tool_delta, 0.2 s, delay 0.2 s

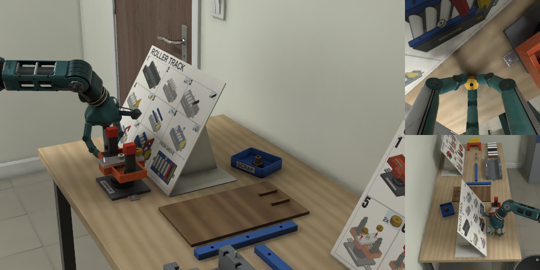R -255 621 1364, 0 100 0, -65 0 -76, 19, tips 0 -19 152, 14 8 152, -16 9 152. Base. Camera 646, 0 38 92, 100 -1 0

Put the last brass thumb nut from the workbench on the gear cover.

R505503427500500496485t500512494i484491491m515491492 B500500500
